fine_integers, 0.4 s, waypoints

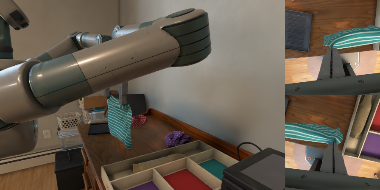R 442 -96 271, 1 5 -100, 0 -100 -5, 2. L 441 99 269, 1 -5 -100, 0 -100 5, 2. Base. Camera 159 -708 423, 52 84 -18, 85 -52 2
44209,-9555,27087,-30889,-69,-103,162,44094,9916,26909,30904,34,100,209,0,0,0

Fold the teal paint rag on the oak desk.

39170,-9553,25545,-30895,-92,16,0,39242,9895,25313,30904,30,-4,456,0,-2,-4
